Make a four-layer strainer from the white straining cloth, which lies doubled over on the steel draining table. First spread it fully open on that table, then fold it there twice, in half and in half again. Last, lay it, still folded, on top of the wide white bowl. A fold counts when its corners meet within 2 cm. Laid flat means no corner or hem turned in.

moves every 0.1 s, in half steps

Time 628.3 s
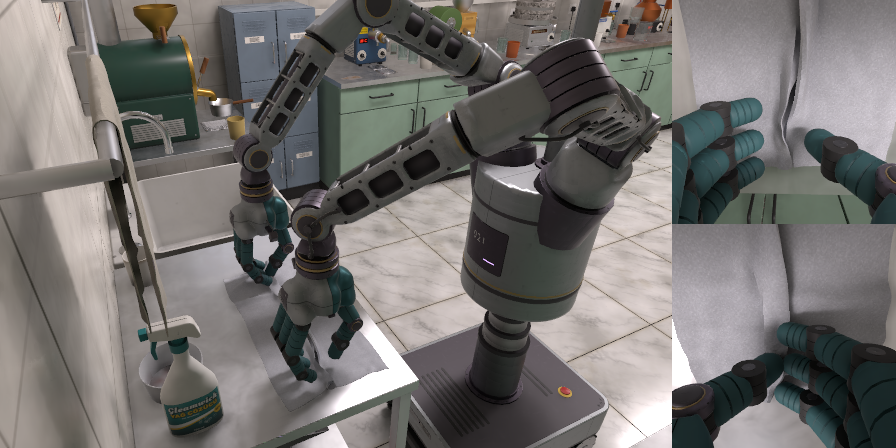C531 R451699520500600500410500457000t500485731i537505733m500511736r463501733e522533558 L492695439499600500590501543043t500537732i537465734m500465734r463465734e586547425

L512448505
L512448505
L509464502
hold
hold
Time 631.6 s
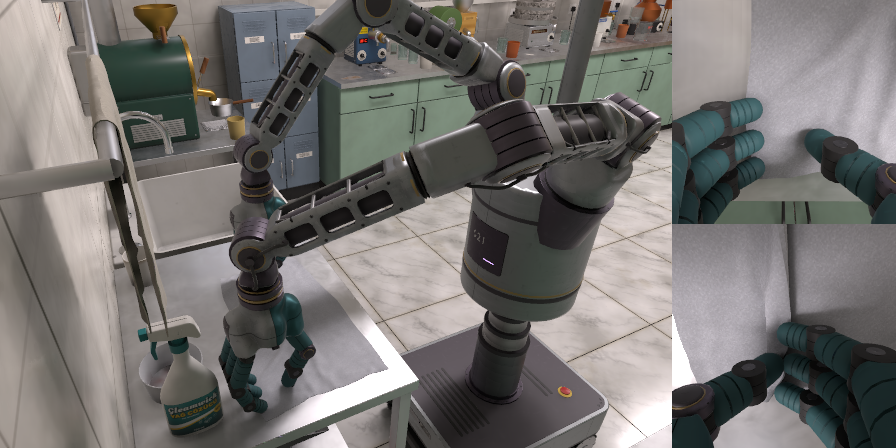C531 R451699520500600500410500457000t500485731i537505733m500511736r463501733e522532558 L467701425500600501590499543043t500537732i537466734m500466734r463465734e570570431

L502488501r500499501
L503474503i500499500
L506460502
L512458508e508486497
L521464513e509488492
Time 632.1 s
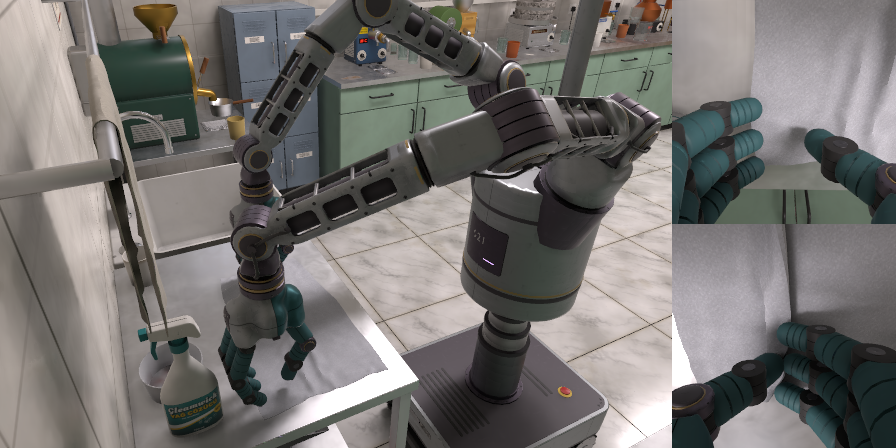C531 R451699520500600500410500457000t500485731i537505733m500511736r463501733e522533558 L467695425499600500590501543044t500537732i537465735m500465735r463465735e572564430

L532470518
L541470523
L556472530
L564474537
L571474543
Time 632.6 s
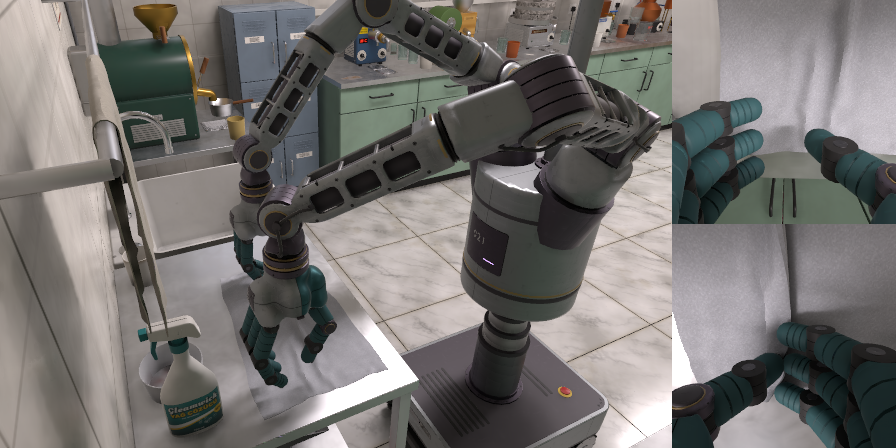C531 R451699520500600500410500457000t500485731i537505733m500511736r463501733e521533558 L479689432498600499590502543044t500537732i537465735m500465735r463465735e581551427

L573478544e535462490
L549484529
L521494510
hold
L500500500
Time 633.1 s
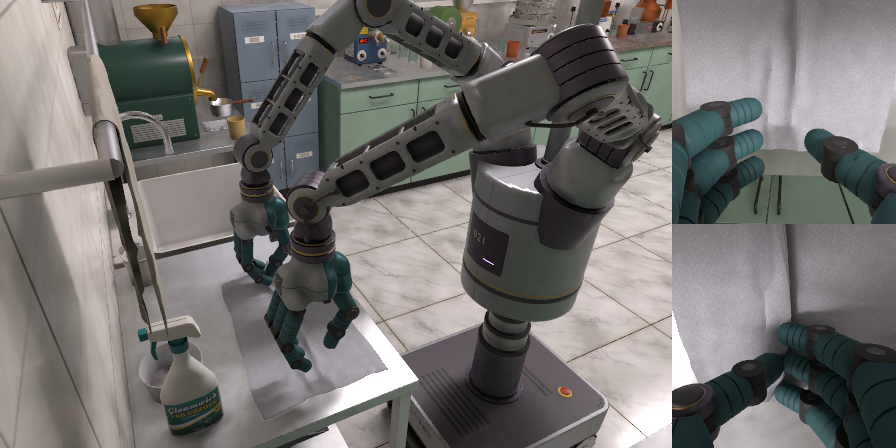C531 R451699520500600500410500457000t500485731i537505733m500511736r463501733e522533558 L489686438499600499590501543044t500537732i537465735m500465735r463465735e587543426

hold
hold
hold
L500496503
hold
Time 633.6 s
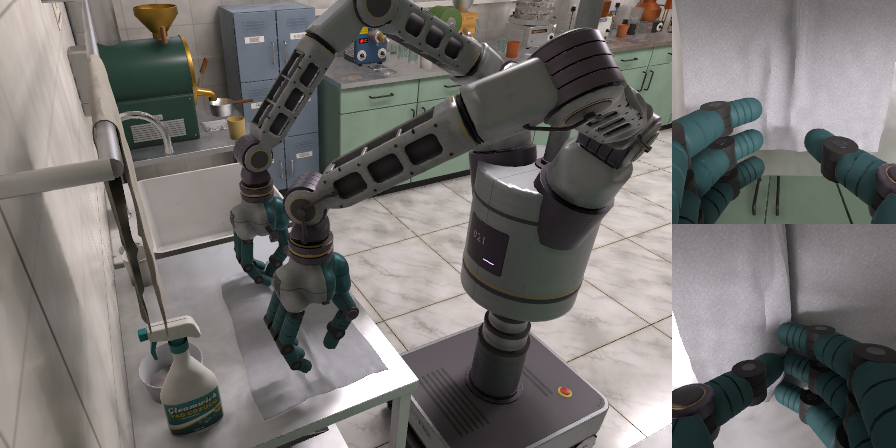C531 R451699520500600500410500457000t500485731i537505733m500511736r463501733e522533558 L489686438500600500590500543044t500537732i537465735m500465735r463465735e587544426

L500496503
hold
hold
L504518501
L504540501
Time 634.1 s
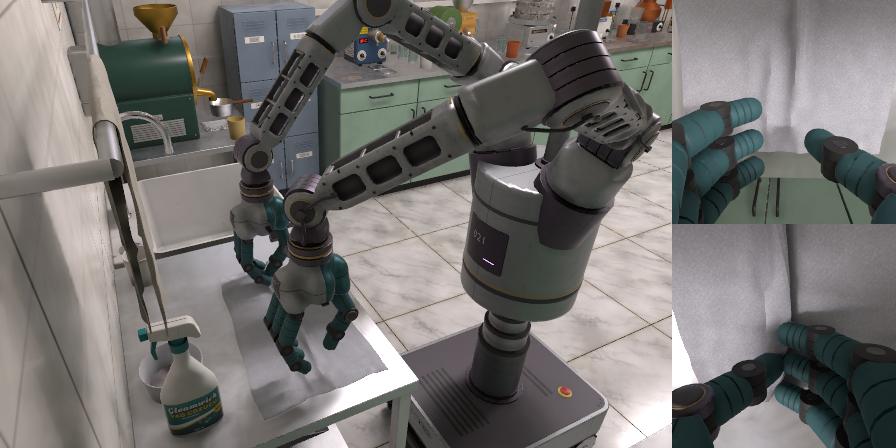C531 R451699520500600500410500457000t500485731i537505733m500511736r463501733e522533558 L489689438500600500590500543044t500537732i537465735m500465735r463465735e587544426

L504550501500502500500
L503542500
L503530500
L503524503
L502518501
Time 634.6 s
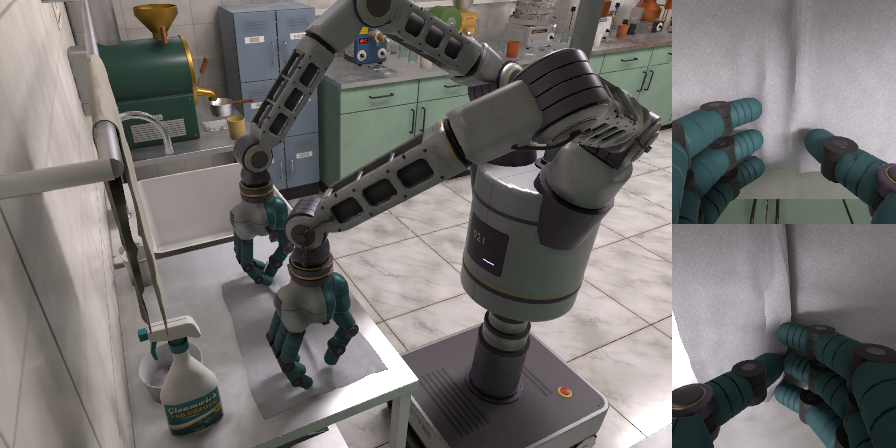C531 R451699520500600500410500457000t500485731i537505733m500511736r463501733e522533558 L489699438500600500590500543044t500537732i537465735m500465735r463465735e583550425

L502514501
L502510501
L503506503
L502502501
hold
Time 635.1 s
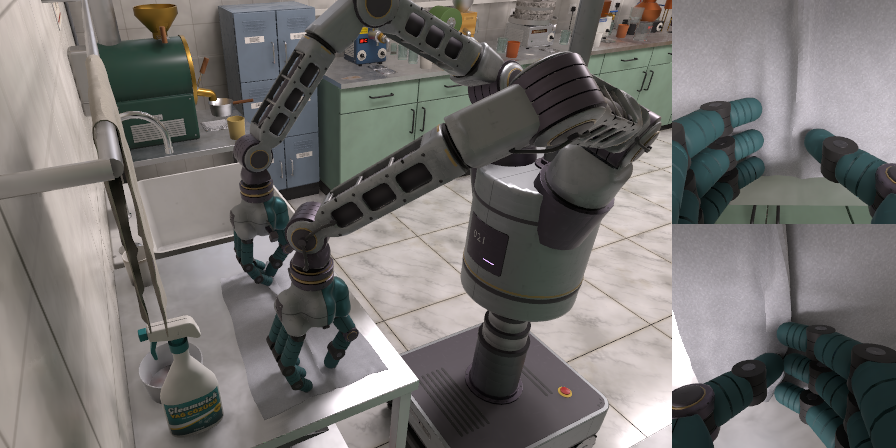C531 R451699520500600500410500457000t500485731i537505733m500511736r463501733e522533558 L489701438500600500590500543044t500537732i537465735m500465735r463465735e583552425

Lr500500499
Lm500500499
Rt500508497 Lt500498501i500503500m500503500r500504500
Rr500499500 Lt500496500i500505500m500505500
Lr500504500
Lt500495500i500505500m500505500r500505500
Lt500495500i500505500m500505500r500505500
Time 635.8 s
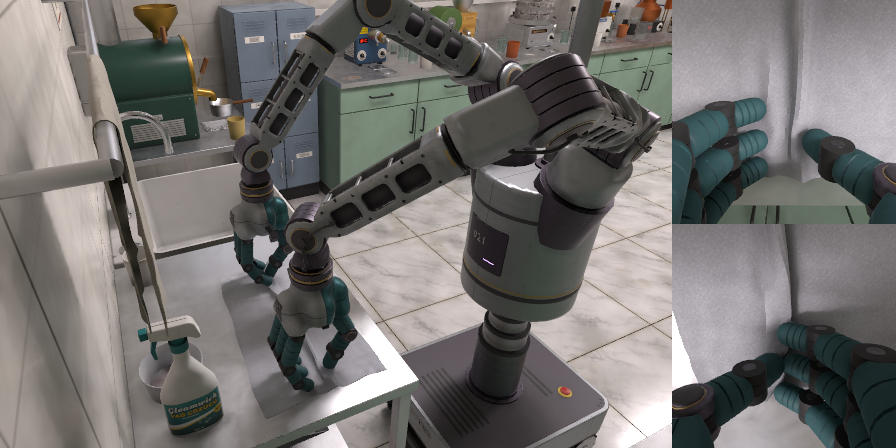C531 R451699520500600500410500457000t500486731i537505733m500511736r463500733e522533558 L489701438500600500590500543035t500534732i537470734m500470735r463470734e582552425

Li500505500m500505500r500505500
Lt500496500i500505500m500505500r500505500
Lt500496500i500505500m500505500r500505500
Lt500496500i500505500m500505500r500505500
Lt500496500i500505500m500505500r500505500
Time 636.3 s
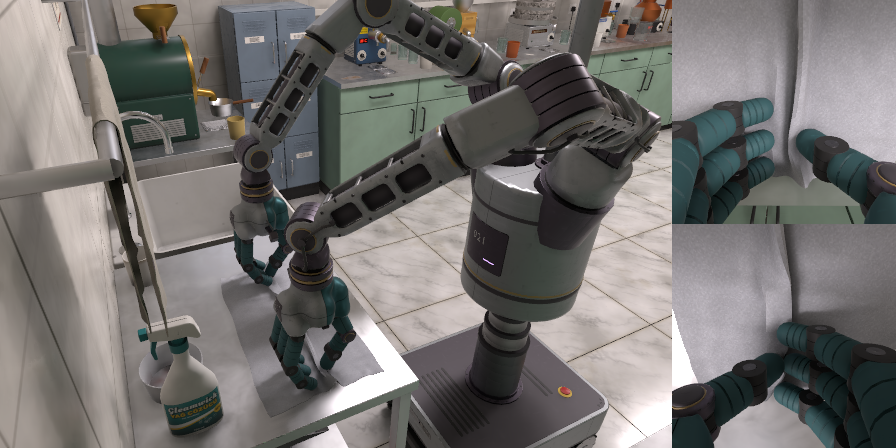C531 R451699520500600500410500457000t500486731i537505733m500511736r463500733e522533558 L489701438500600500590500543021t500527731i537477734m500478735r463477735e582552425

L504500501t500496501i500505500m500505500r500505500
Li500505500m500505500r500505500
Lt500496500i500505500m500505500r500505500
Lt500495500i500505500m500505500r500505500
Li500505500m500505500r500505500
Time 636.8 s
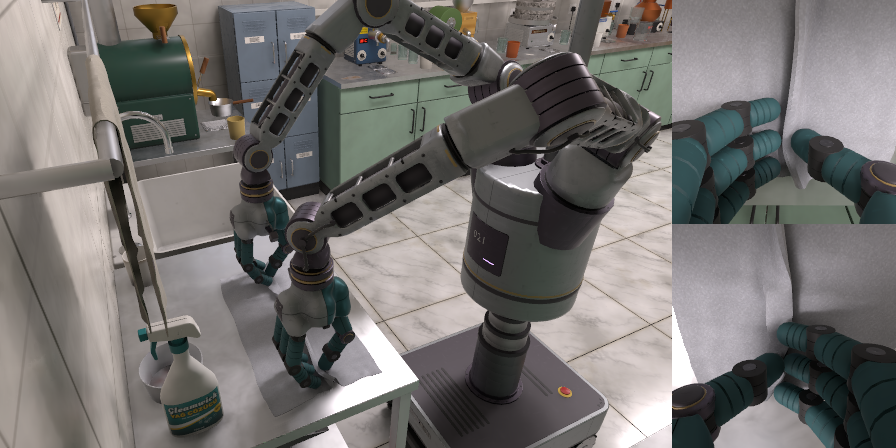C531 R451699520500600500410500457000t500486731i537505733m500511736r463500733e522533558 L489701438500600500590500543008t500522731i537485735m500485735r463485735e583552425

Lt500496500i500505500m500505500r500505500
Lt500496500i500505500m500506500r500505500
Lt500500501i500505500m500506499r500505500
Lt500501500i500505500m500501499r500505500
Lt500499500i500501500m500502500r500501500
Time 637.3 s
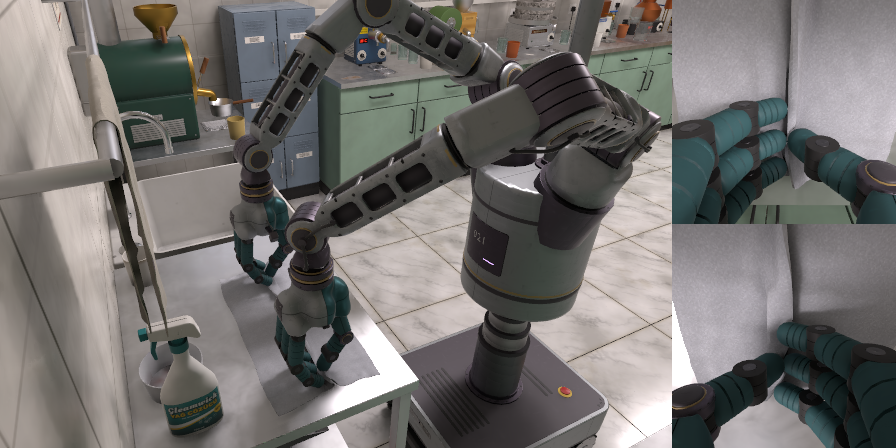C531 R451699520500600500410500457000t500486731i537505733m500511736r463500733e522533558 L489701438500600500590500543000t500519732i537492735m500490735r463492735e583552425

Lt500495498i500501499m500503499r500501499
Lt500492497i500502498m500505498r500502498
Lt500490497i500504498m500506498r500504498
Lt500491497e495516496
L500500503
hold
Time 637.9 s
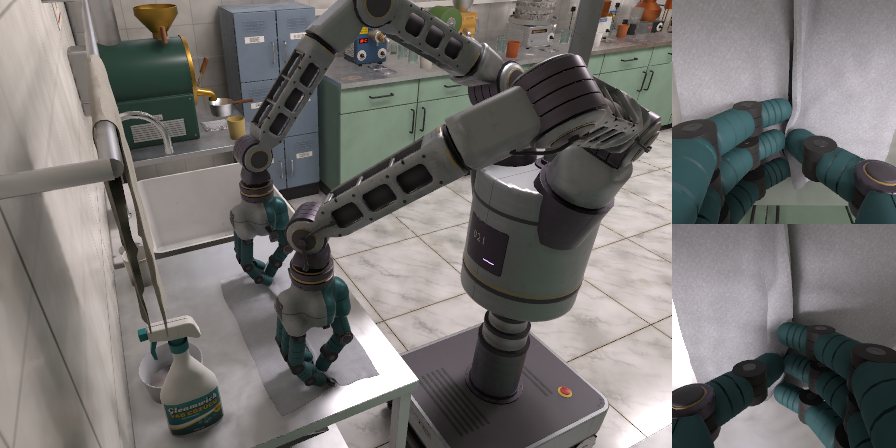C531 R451699520500600500410500457000t500486731i537505733m500511736r463500733e522533558 L489701438500600500590500543000t500516731i537495733m500490735r463496733e583552425

hold
L502502504
hold
L500502506
hold
hold
